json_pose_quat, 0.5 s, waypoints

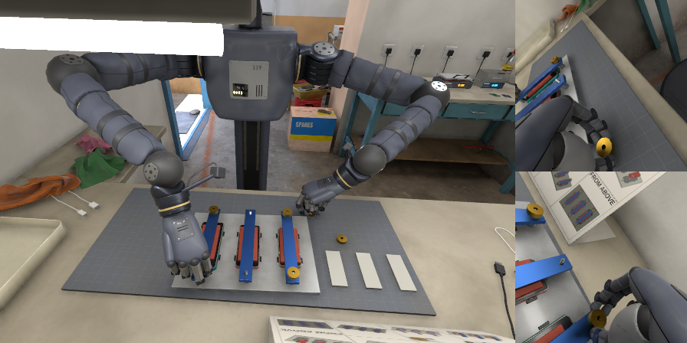R 618 -67 62, 0 0 -100, 87 50 0, 16, tips 9 29 123, 24 59 125, 6 62 125, -10 40 62, -21 40 56. L 394 205 24, 0 -1 -100, 0 100 -1, 18, tips 14 -28 124, 23 -61 126, 7 -62 125, -11 -43 56, -22 -42 51. Base. Camera 899 58 533, -80 -2 -60, -4 100 2
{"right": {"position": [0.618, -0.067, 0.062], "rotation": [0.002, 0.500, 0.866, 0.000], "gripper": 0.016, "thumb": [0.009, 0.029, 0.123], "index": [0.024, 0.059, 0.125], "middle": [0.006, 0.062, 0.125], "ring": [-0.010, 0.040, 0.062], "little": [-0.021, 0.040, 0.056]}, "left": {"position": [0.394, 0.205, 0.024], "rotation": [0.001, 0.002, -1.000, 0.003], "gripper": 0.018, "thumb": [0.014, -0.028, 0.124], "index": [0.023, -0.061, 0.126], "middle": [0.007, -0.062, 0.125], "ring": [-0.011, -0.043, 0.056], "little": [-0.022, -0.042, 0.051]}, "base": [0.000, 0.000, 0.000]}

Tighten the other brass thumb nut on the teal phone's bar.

{"right": {"position": [0.618, -0.068, 0.062], "rotation": [0.002, 0.659, 0.753, 0.000], "gripper": 0.000, "thumb": [0.023, 0.066, 0.107], "index": [0.021, 0.042, 0.118], "middle": [0.006, 0.045, 0.117], "ring": [-0.010, 0.041, 0.057], "little": [-0.021, 0.041, 0.053]}, "left": {"position": [0.393, 0.204, 0.024], "gripper": 0.003, "thumb": [0.015, -0.040, 0.121], "index": [0.022, -0.055, 0.124], "middle": [0.006, -0.056, 0.123], "ring": [-0.010, -0.043, 0.056], "little": [-0.022, -0.041, 0.052]}, "base": [0.000, 0.000, 0.001]}
